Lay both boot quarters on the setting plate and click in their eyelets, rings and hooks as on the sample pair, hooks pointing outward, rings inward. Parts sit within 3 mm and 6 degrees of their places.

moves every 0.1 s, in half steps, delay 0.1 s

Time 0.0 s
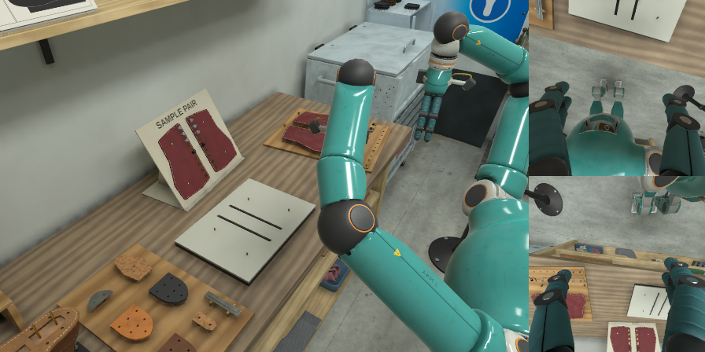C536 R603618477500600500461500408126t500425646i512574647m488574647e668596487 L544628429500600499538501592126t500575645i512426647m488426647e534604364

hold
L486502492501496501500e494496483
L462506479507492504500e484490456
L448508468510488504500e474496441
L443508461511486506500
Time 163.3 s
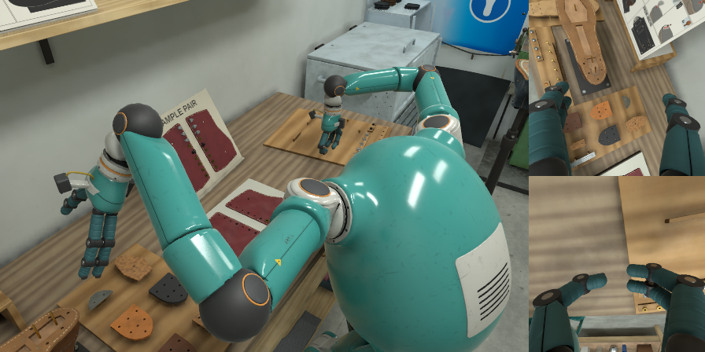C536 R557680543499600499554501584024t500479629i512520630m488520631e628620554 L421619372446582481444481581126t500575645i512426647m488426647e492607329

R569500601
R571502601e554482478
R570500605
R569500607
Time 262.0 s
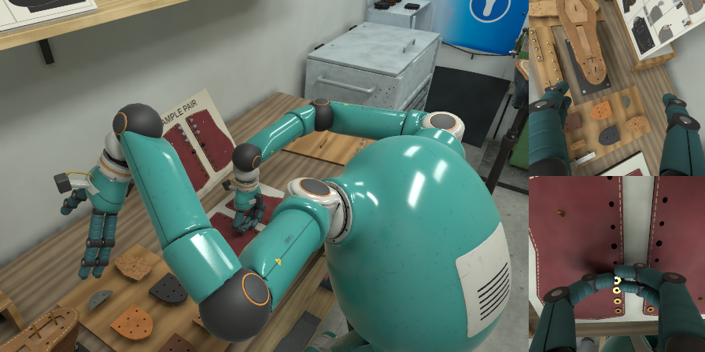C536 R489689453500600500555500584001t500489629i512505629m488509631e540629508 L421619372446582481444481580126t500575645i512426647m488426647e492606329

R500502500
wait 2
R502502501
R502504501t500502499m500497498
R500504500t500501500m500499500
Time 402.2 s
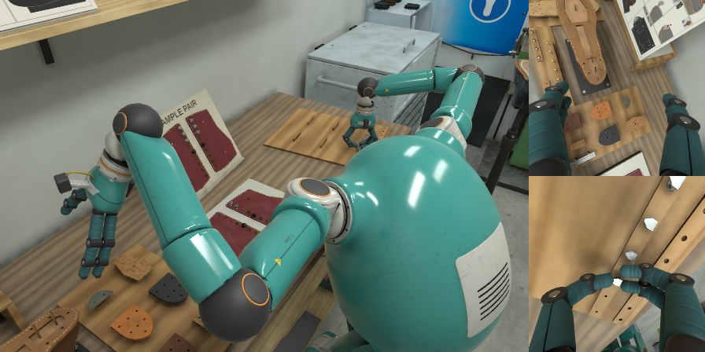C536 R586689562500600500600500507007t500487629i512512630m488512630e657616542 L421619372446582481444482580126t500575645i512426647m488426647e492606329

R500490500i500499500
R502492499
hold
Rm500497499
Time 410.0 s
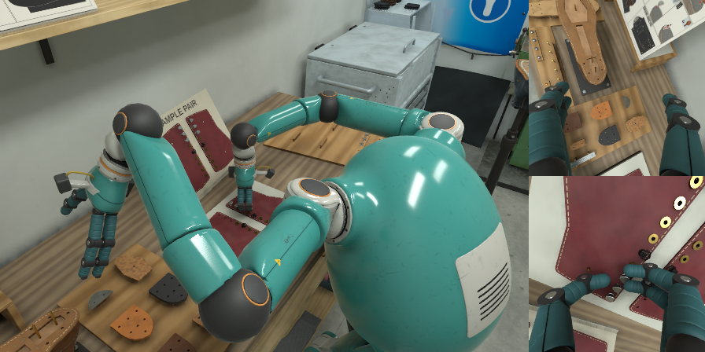C536 R486687476500600500500500400016t500483629i512516631m488516631e547628520 L421619372446582481444482581126t500575645i512426647m488426647e492607329

R501508504
R500512500
R500514500
R500514500
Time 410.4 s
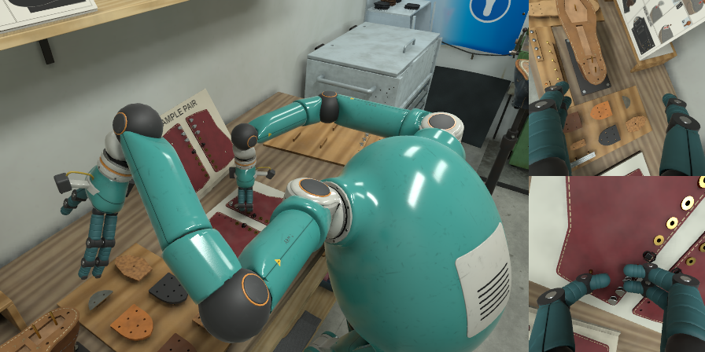C536 R486688477500600500500500400016t500483629i512516631m488515630e547629521 L421619372446582481444481580126t500575645i512426647m488426647e492607329

hold
R499510503
hold
R499502503m500501503
R499494503
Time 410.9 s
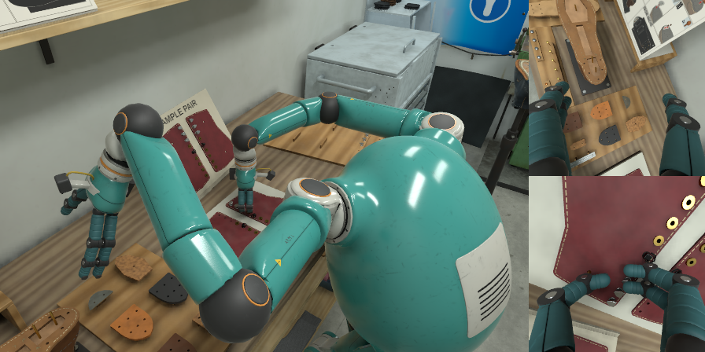C536 R486689477499600500500500400015t500483629i512516631m488515628e547629521 L421619372446582481444481580126t500575645i512426647m488426647e492607329

R499490503m500502504
R500488500
R499492492m500500501
R497496484m500499499
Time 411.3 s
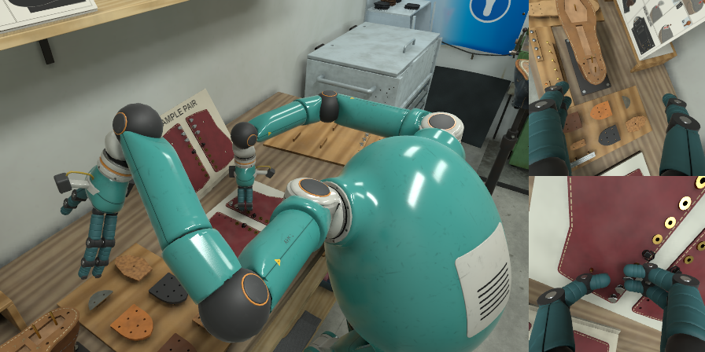C536 R486687477500600500500500400016t500483629i512516631m488517632e547628521 L421619372446582481444482581126t500575645i512426647m488426647e492607329

R494500483
R494502483
R499506490m500500499
R501508497
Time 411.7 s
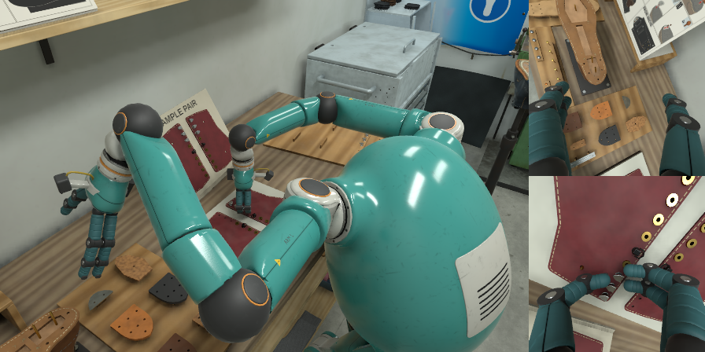C536 R485687473500600500500500400016t500483629i512516631m488516631e546628518 L421619372446582481444481580126t500575645i512426647m488426647e492607329

R500510500
R498510501
hold
hold
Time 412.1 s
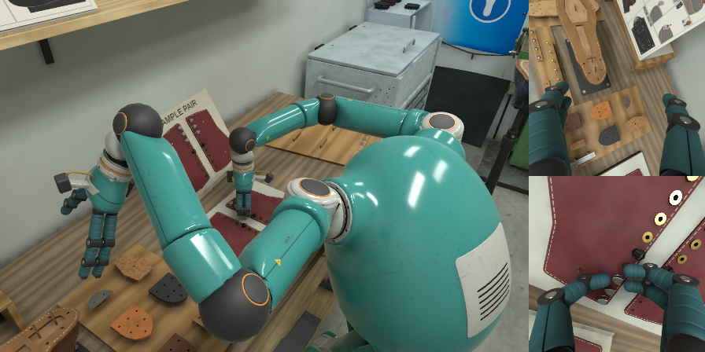C536 R485689473500600500500500400016t500483629i512516631m488516631e545629518 L421619372446582481444482581126t500575645i512426647m488426647e492607329

Rt500504500i500496500m500496500
Rt500505500i500495500m500495500
Ri500495500
Rt500500499i500499499m500499499
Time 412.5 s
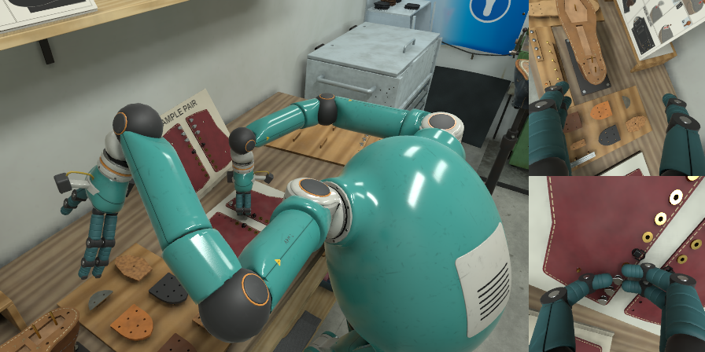C536 R485689473500600500500500400009t500486629i512513631m488513631e545629518 L421619372446582481444481580126t500575645i512426647m488426647e492607329

Rt500501499i500499499m500498499
hold
Rt500502499i500499500
R500498500
R500494500
Ri500499500m500497499
hold
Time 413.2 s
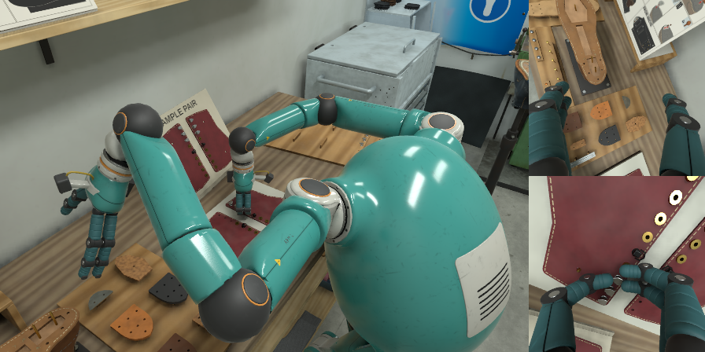C536 R485688473500600500500500400008t500487629i512511630m488513631e545629518 L421619372446582481444482580126t500575645i512426647m488426647e492607329

hold
hold
Rt500503499
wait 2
R500502500
R500504500
R500504500
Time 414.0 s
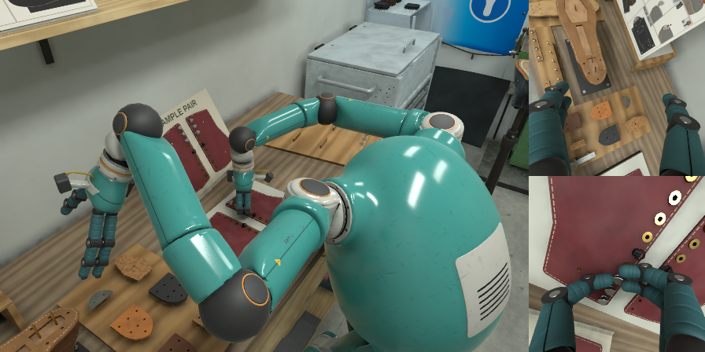C536 R485688473500600500500500400007t500487629i512510630m488513631e546629518 L421619372446582481444481580126t500575645i512426647m488426647e492607329

Rt500502499
Rt500501500m500499500
Rt500499500i500501500m500501500
Rt500498500i500503500m500503500
R500502500t500496500i500504500m500504500
Rt500496500i500505500m500504500
Ri500504501
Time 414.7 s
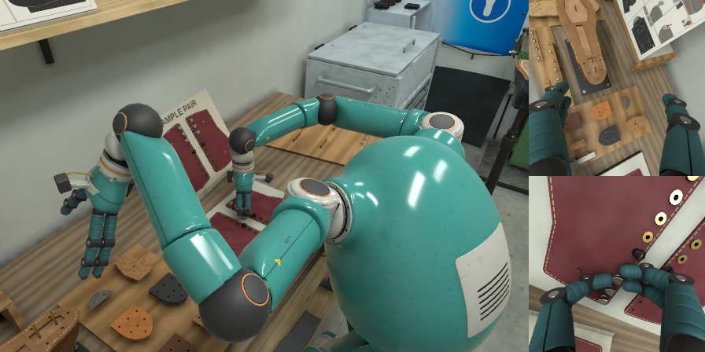C536 R485689473500600500500500400013t500484629i512513630m488516631e546629518 L421619372446582481444482580126t500575645i512426647m488426647e492607329

hold
Rt500499500m500500499
R499494498
R499486498
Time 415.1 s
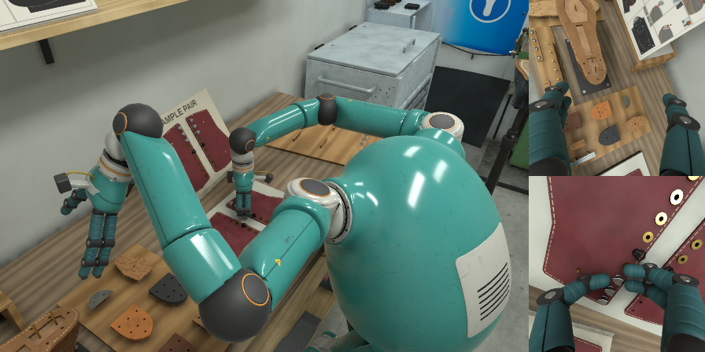C536 R485688473500600500500500400017t500482629i512516631m488517631e545629518 L421619372446582481444482580126t500575645i512426647m488426647e492607329

R500474500
R503466503t500497500i500504500m500503500
R512466511500496500500
R525472523500490500500
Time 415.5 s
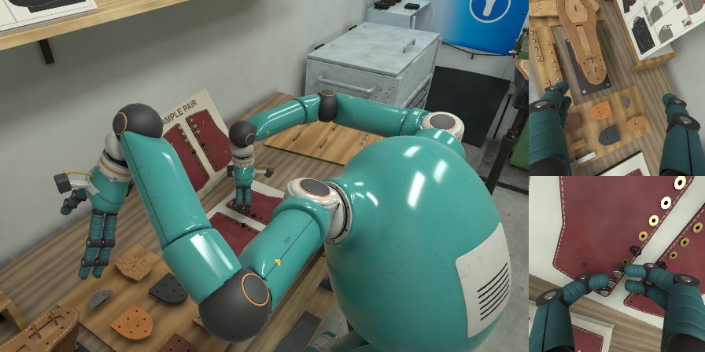C536 R485683474500600500501500400020t500481629i512518631m488518630e546626518 L421619372446582481444481580126t500575645i512426647m488426647e492607329

R544482542500480500500
R563492558499472498500
R577498573499466498500
R584498581500462500500
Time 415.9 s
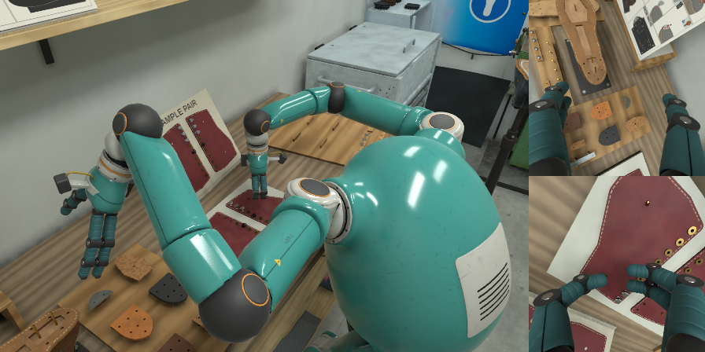C536 R496680484500600500517500402023t500479629i512520631m488520631e553625528 L421619372446582481444481581126t500575645i512426647m488426647e492607329

R587498584500460500500
R587500584499460498500
R584500583501460497500
R584500583501460497500
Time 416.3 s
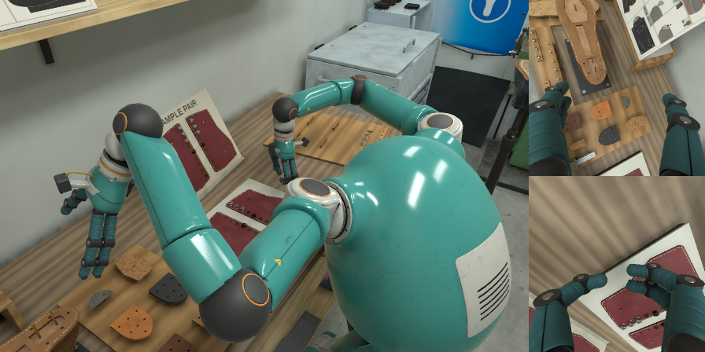C536 R518679504499600500549501413023t500479629i512520631m488520631e579625548 L421619372446582481444481581126t500575645i512426647m488426647e492607329

R584500583499462498500
R586502582499462498500e616492533
R586502582500460500500e621488523
R586502582502460499500
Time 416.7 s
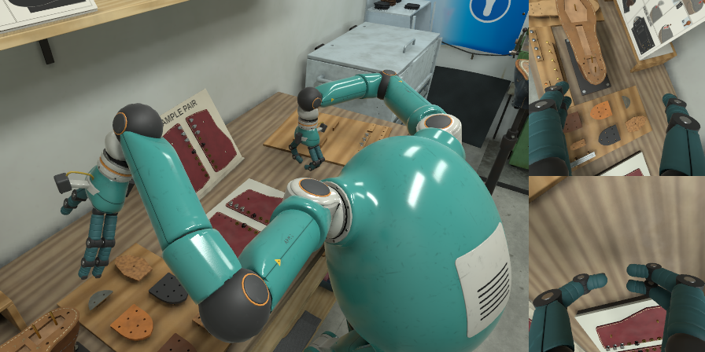C536 R534679519499600500570500428023t500479629i512520631m488520631e598625554 L421619372446582481444481581126t500575645i512426647m488426647e492607329

R588500581502460499500
R588500581499460498500
R589498583499460498500
R586500582500460500500
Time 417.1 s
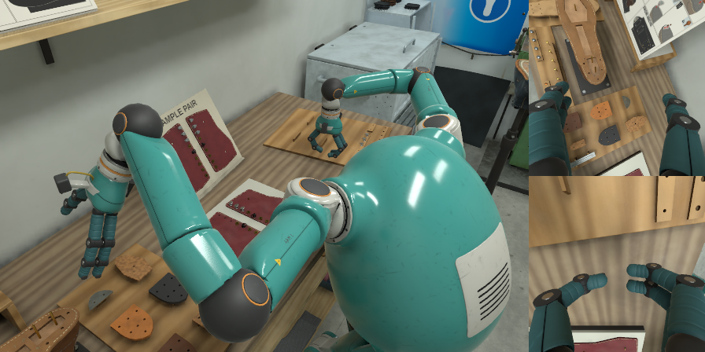C536 R556680540500600500590500455023t500479629i512520631m488520631e630621554 L421619372446582481444481581126t500575645i512426647m488426647e492606329

R586500580502460499500
R586502582502460499500
R587500584500460500500
R586500580500460500500
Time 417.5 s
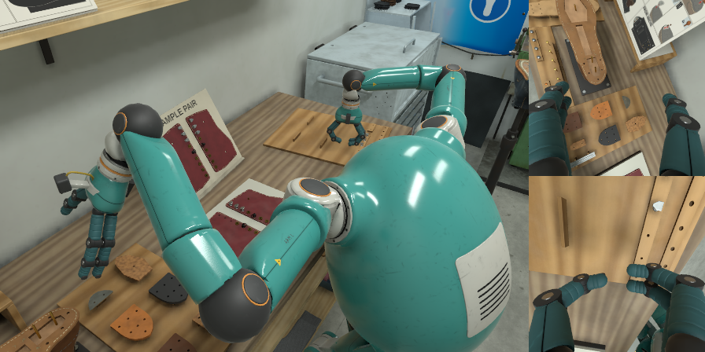C536 R573680555499600500598501480023t500479629i512520631m488520631e646618548 L421619372446582481444481581126t500575645i512426647m488426647e492606329

R576502571502466499500
R560508555502472499500
R541518539500480500500
R526528525500488500500
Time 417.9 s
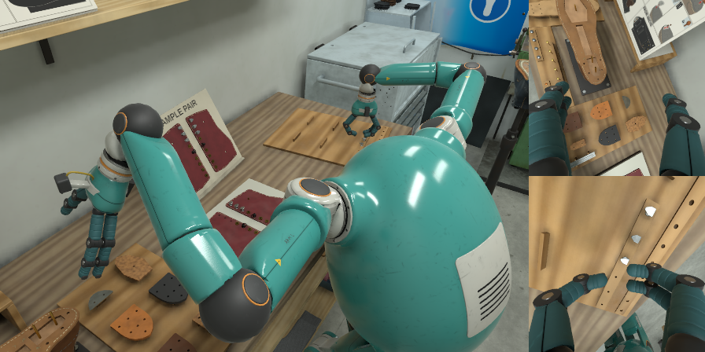C536 R589682569499600500600501505023t500479629i512520631m488520631e658614541 L421619372446582481444481580126t500575645i512426647m488426647e492606329

R510528511
R503520503
R500514500
R500508500
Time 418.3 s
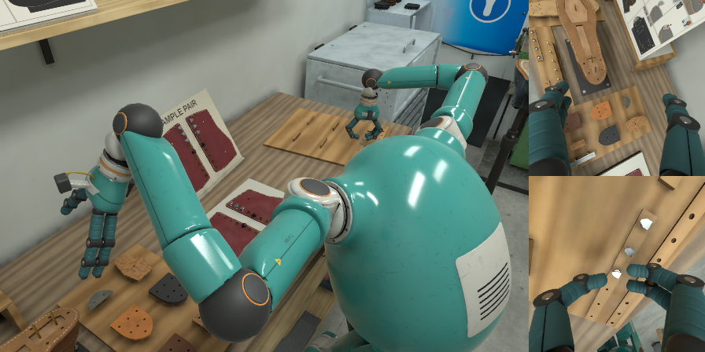C536 R591686571499600500600501507023t500479629i512520631m488520631e658614541 L421619372446582481444481580126t500575645i512426647m488426647e492606329

R500504500
R500502500
hold
hold
R500506500t500504500i500496500m500496500
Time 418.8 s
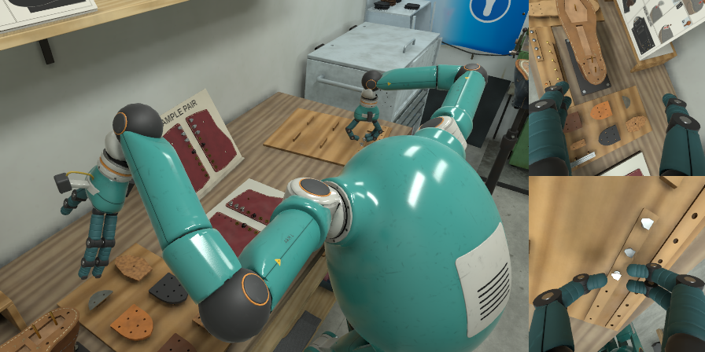C536 R591687571499600500600501507023t500479629i512520631m488520631e658615541 L421619372446582481444482580126t500575645i512426647m488426647e492606329

R498514501t500503499i500498499m500499499
R498516501t500503500i500497500m500497500
R500512500t500501500i500499500m500499500e496496501
R502508499t500502500i500499500m500499500
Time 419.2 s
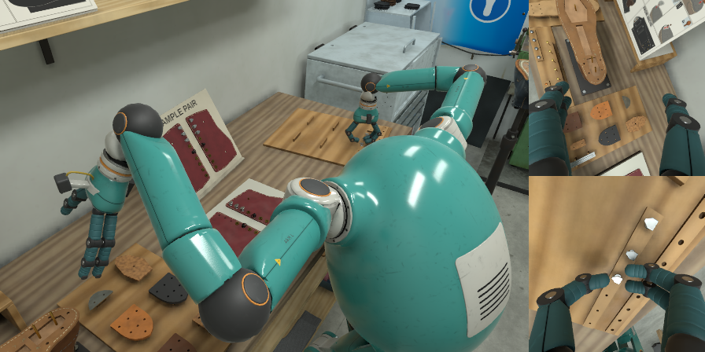C536 R591690571499600500600501507018t500482629i512518630m488517630e658616542 L421619372446582481444482581126t500575645i512426647m488426647e492606329

R500504500t500499500
Rt500501499i500498499m500498499
Rt500499500i500499500m500499500
Rt500502500i500498500m500498500
Rt500502500i500499500m500499500
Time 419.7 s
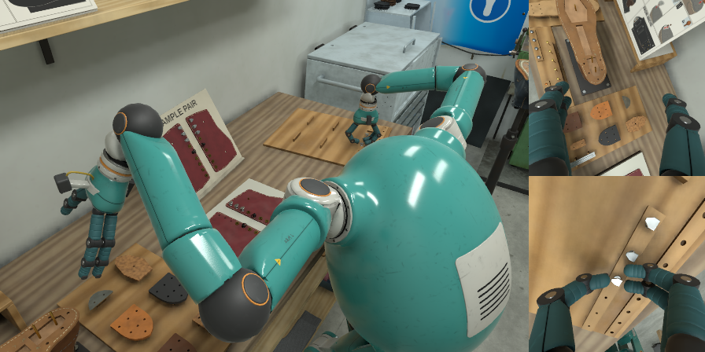C536 R591691571499600500600501507014t500484629i512515630m488515630e657615542 L421619372446582481444482580126t500575645i512426647m488426647e492606329

Rt500500501i500500501m500500501
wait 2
Rt500501500i500499500
Rt500503499i500498499m500498499
Rt500503500i500496500m500496500
Rt500501499i500499499m500499499
Rt500501499i500498499m500498499
Rt500499500i500499500m500499500
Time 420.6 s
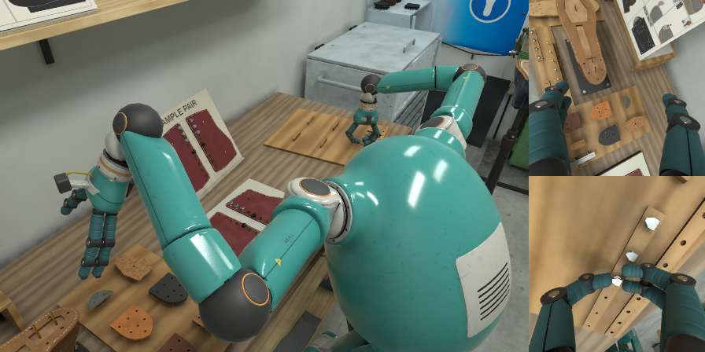C536 R591690571499600500600501507010t500486629i512513631m488513631e657615542 L421619372446582481444482580126t500575645i512426647m488426647e492606329

Rt500501500i500498500m500498500
Rt500501500
Rt500502501m500498501
Rt500501500m500499500
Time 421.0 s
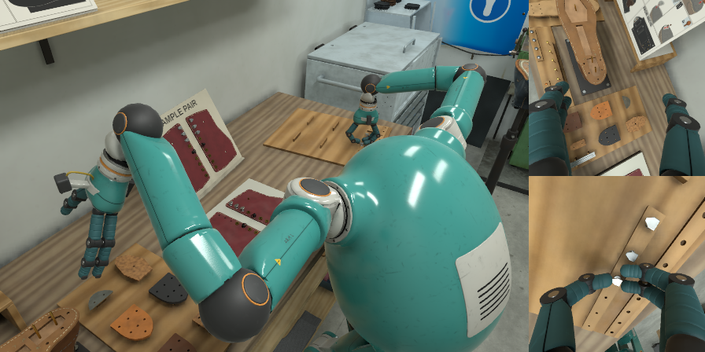C536 R591690571499600500600501507009t500486629i512512630m488512630e657615542 L421619372446582481444482580126t500575645i512426647m488426647e492606329

Rt500502499i500499499m500498499
hold
R500500500i500498500
R500496500
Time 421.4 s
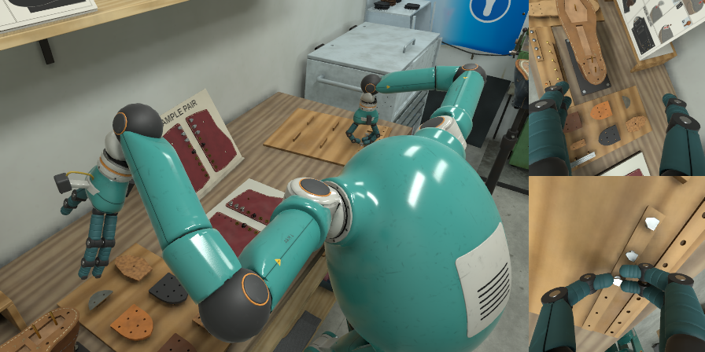C536 R591690571499600500600501507007t500487629i512511629m488512631e657615542 L421619372446582481444482580126t500575645i512426647m488426647e492606329

R500490500
R500486500m500497499
R500486500
R500488500
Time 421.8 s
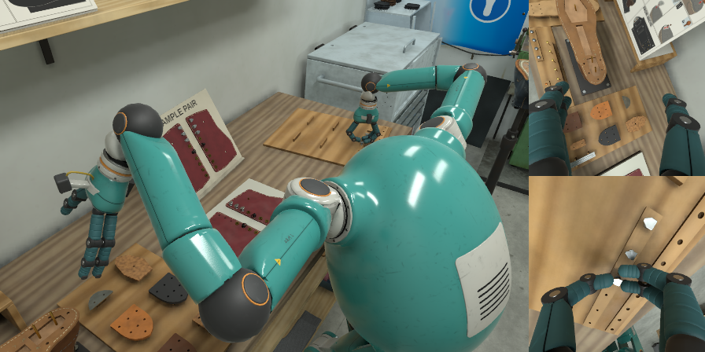C536 R591689571499600500600501507006t500487629i512510630m488512631e658614541 L421619372446582481444482580126t500575645i512426647m488426647e492606329

R500490500t500502500
R500494500
hold
hold
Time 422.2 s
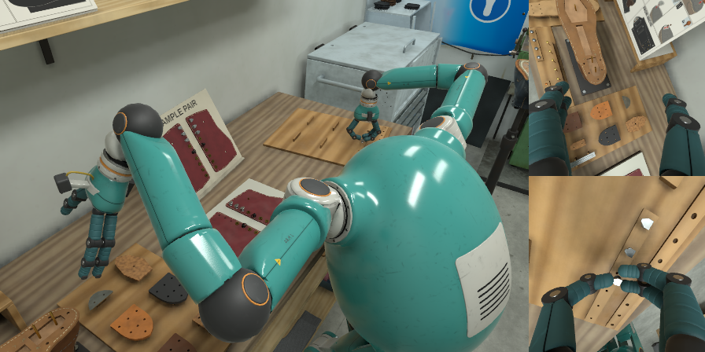C536 R591687571499600500600501507006t500488629i512510630m488512631e658614541 L421619372446582481444482580126t500575645i512426647m488426647e492606329

R500484500
R497470499
R488470489500496500500i500499500m500496498
R475478477499490498500
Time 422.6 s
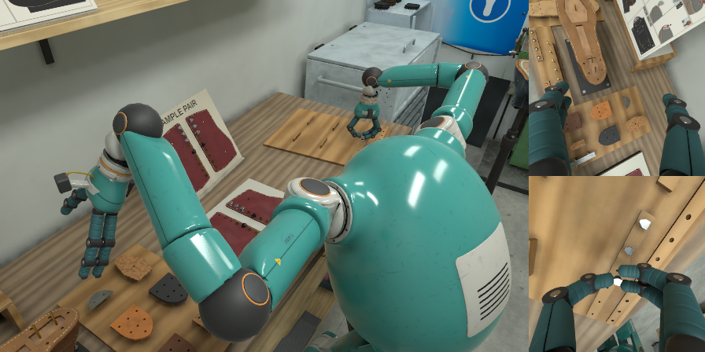C536 R591683571499600500600501507006t500488629i512510630m488512631e658613541 L421619372446582481444482580126t500575645i512426647m488426647e492606329

R455486457499482498500
R436492440500478500500m500497498
R423498425500472500500
R416500417500470500500t500501499i500501500
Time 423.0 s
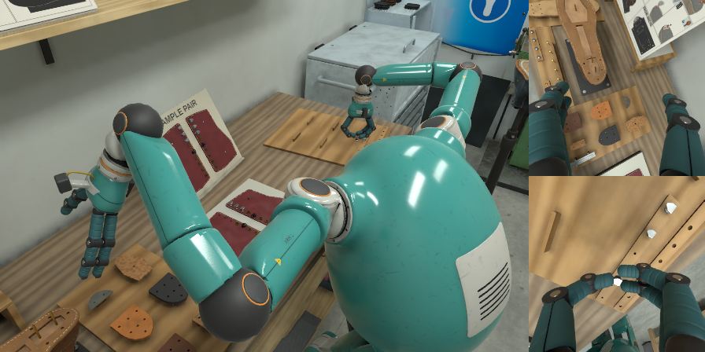C536 R581680562500600500598500518005t500488629i512509630m488512631e654615544 L421619372446582481444482580126t500575645i512426647m488426647e492606329

R410502413500468500500t500501500m500497499e418522537
R409502416498468501500
R409500416498468501500
R412500414500468500500
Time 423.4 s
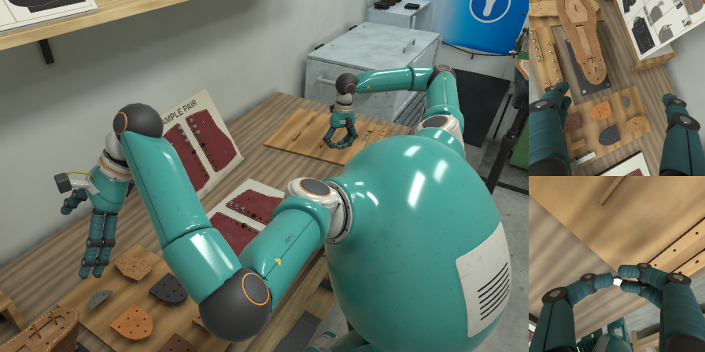C536 R560680542500600500590500544006t500487630i512510630m488512631e631622554 L421619372446582481444482580126t500575645i512426647m488426647e492606329

R411500415500468500500
R411500415498468501500e383514505
R411498415499468503500t500501499
R413498416501470502500
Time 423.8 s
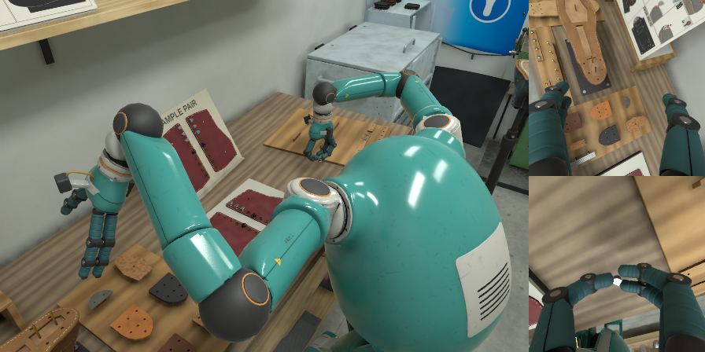C536 R543680526500600500579500562006t500487630i512510630m488512631e611625555 L421619372446582481444482580126t500575645i512426647m488426647e492606329

R412500414500468500500m500498499
R414498418500468500500
R413498416499468503500
R411500415499468503500m500498498
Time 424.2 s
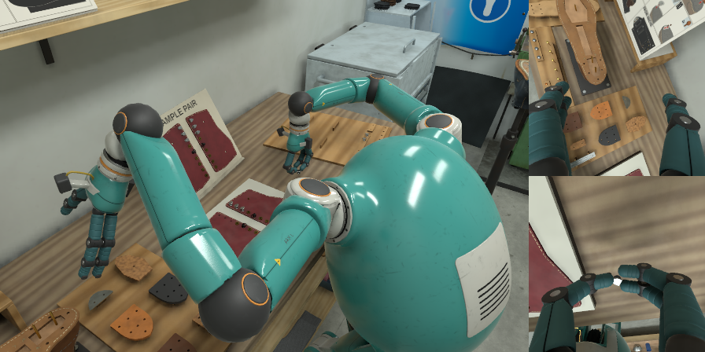C536 R524680508500600500562500579006t500487630i512510630m488512631e585627550 L421619372446582481444482580126t500575645i512426647m488426647e492606329

R411500415500468500500
R411500415500468500500
R411500417501470502500m500497498
R411500417499470503500t500502499i500499500
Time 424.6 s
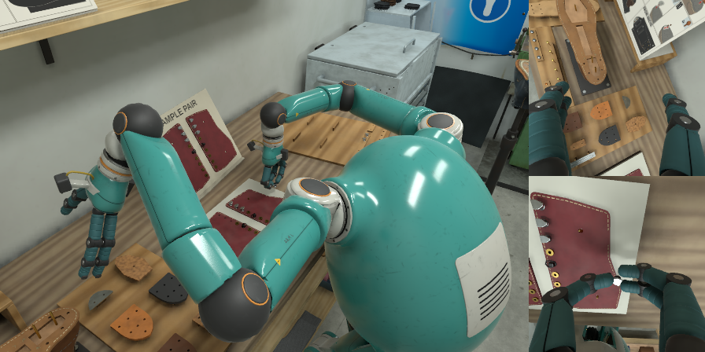C536 R504680489501600500541500591006t500487629i512510630m488512631e561627536 L421619372446582481444482580126t500575645i512426647m488426647e492606329

R411500415499468503500
R413500416501468502500
R425500427501472502500
R440504438499478503500m500497499
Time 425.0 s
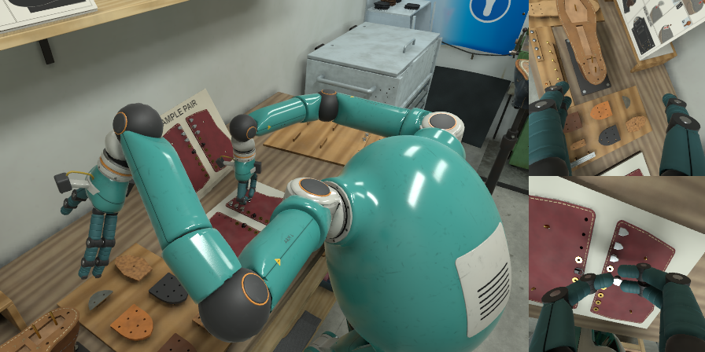C536 R485680471501600500518500598006t500487629i512509630m488512631e544626516 L421619372446582481444482580126t500575645i512426647m488426647e492606329

R458516460499486503500
R475526477501492502500
R487526492501496502500
R495520498
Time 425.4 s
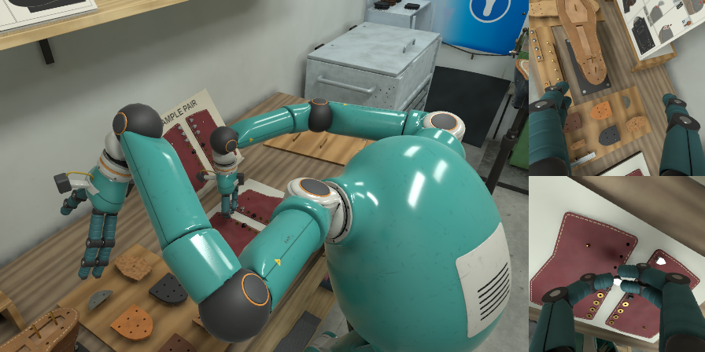C536 R475683461501600500506500600006t500487629i512509630m488512631e538627501 L421619372446582481444482581126t500575645i512426647m488426647e492606329

R500512500t500501499i500501500
R500508500m500498499
Rt500501500
R500502500
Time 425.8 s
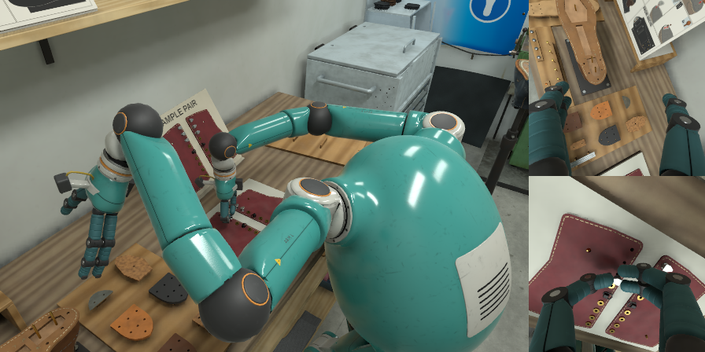C536 R475686461500600500506500600006t500487629i512509630m488512631e537628501 L421619372446582481444482581126t500575645i512426647m488426647e492606329

Rm500497498
hold
hold
R500502500m500498499
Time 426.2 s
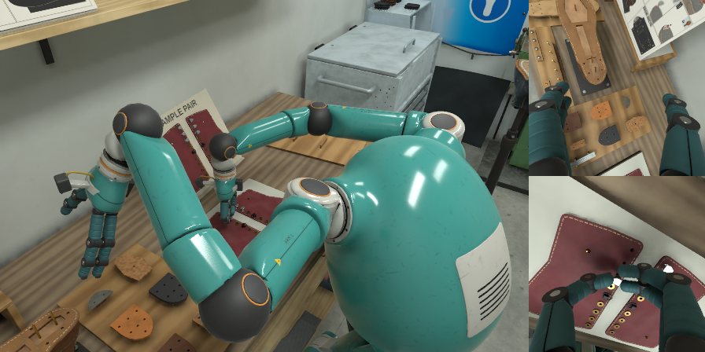C536 R475686461500600500506500600006t500487630i512510630m488512631e537629501 L421619372446582481444481580126t500575645i512426647m488426647e492606329

R500504500t500502499
R500506500
R500506500
R500504500
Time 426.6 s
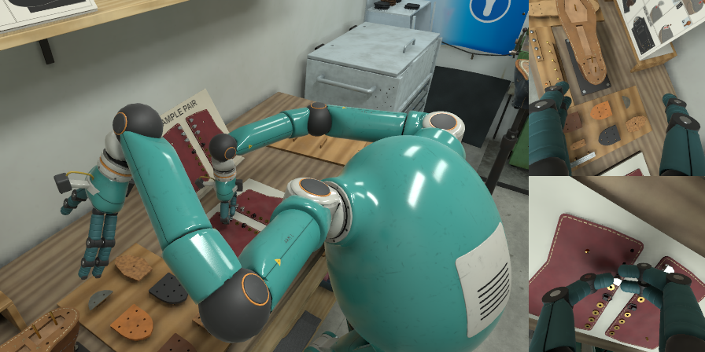C536 R475687461500600500506500600006t500487630i512510630m488512631e537629501 L421619372446582481444481580126t500575645i512426647m488426647e492606329

R500504500
Rt500501499
hold
hold
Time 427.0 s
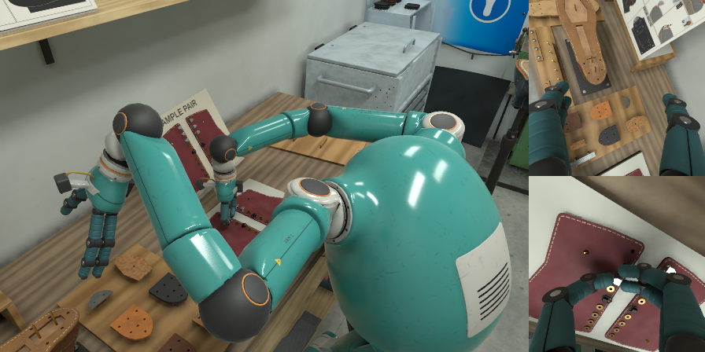C536 R475688461500600500506500600006t500487630i512510630m488512631e537629501 L421619372446582481444482580126t500575645i512426647m488426647e492606329

R500502500500502500500
R500504500500506500500
Rm500499500
Rt500499500i500501500m500501500
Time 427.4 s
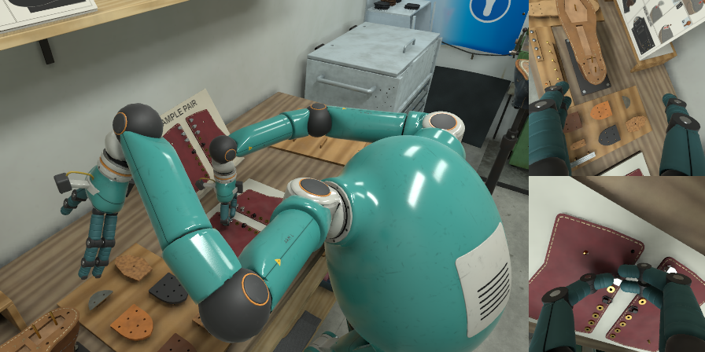C536 R475688461500600500508500600006t500487629i512510630m488512631e538630501 L421619372446582481444482580126t500575645i512426647m488426647e492606329

Rt500497500i500503500m500502500
Rt500496500i500504500m500504500
Rt500495500i500506500m500505500
hold
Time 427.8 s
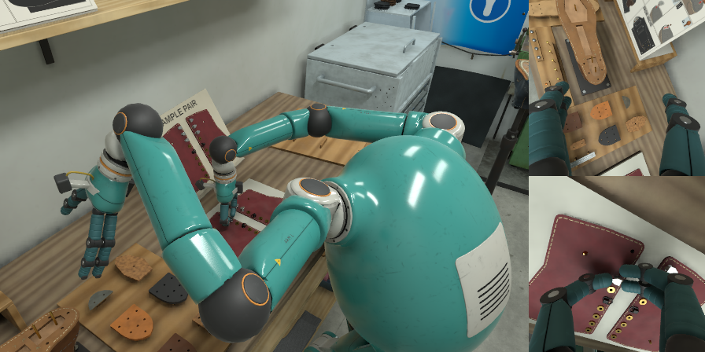C536 R475688461500600500508500600010t500485629i512512630m488513631e537630501 L421619372446582481444482580126t500575645i512426647m488426647e492606329

hold
Ri500502501
hold
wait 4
R500496500t500501500i500499500m500499500
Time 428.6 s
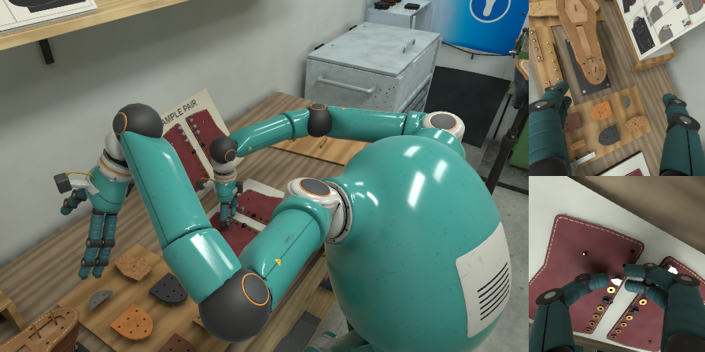C536 R475688461500600500508500600018t500482629i512517631m488517631e537630501 L421619372446582481444482580126t500575645i512426647m488426647e492606329

R500490500500498500500
R500488500500494500500
R499492498500488500500t500501500
R499496490
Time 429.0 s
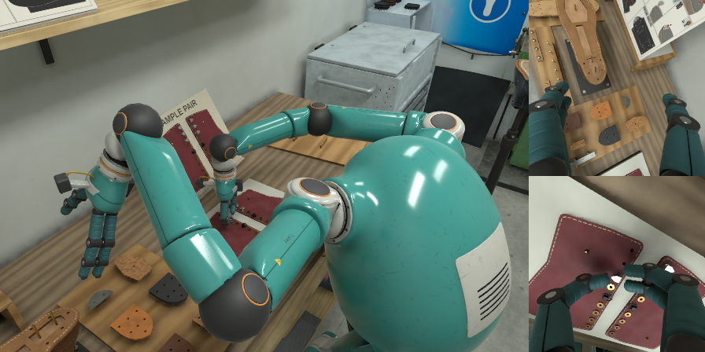C536 R475687461500600500505500600017t500482629i512516631m488516631e537629501 L421619372446582481444481580126t500575645i512426647m488426647e492606329

R496498482
R495500480
R497502484
R497506491
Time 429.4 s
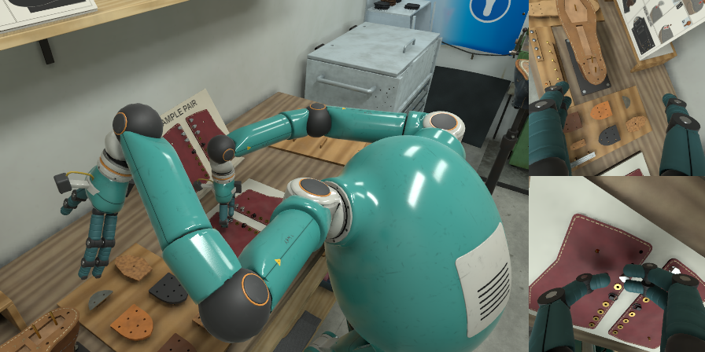C536 R474686457500600500503500600016t500483629i512516631m488516631e536628498 L421619372446582481444482580126t500575645i512426647m488426647e492606329

R499510496
R500512500
R500514500
R500512500
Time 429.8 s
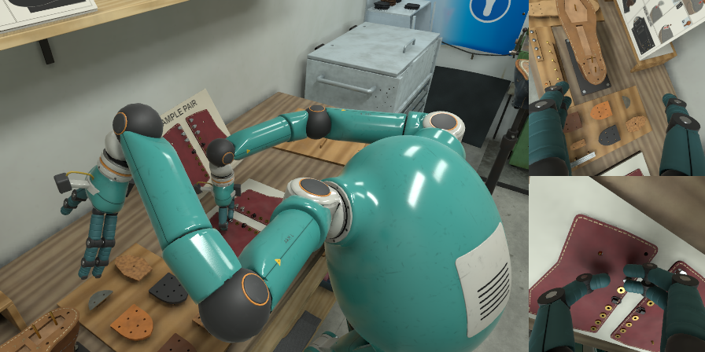C536 R473688457500600500503500600016t500483629i512516631m488516630e536629497 L421619372446582481444481581126t500575645i512426647m488426647e492606329

R500512500
hold
R499508498
R501502497
R501494497m500502503
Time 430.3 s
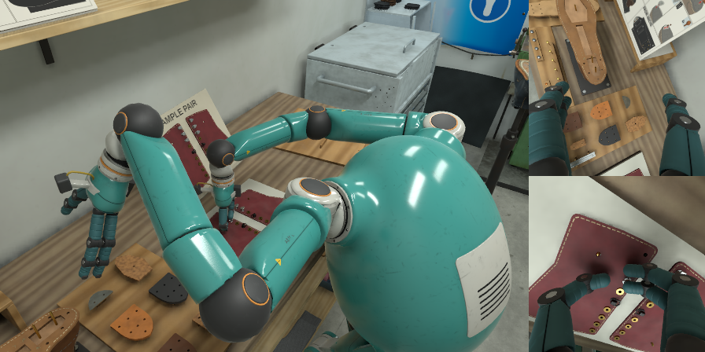C536 R474689457500600500503500600015t500483629i512516631m488515628e536630497 L421619372446582481444482581126t500575645i512426647m488426647e492606329

R499490498m500502504
R500488500
R503490508m500499500
R503496516
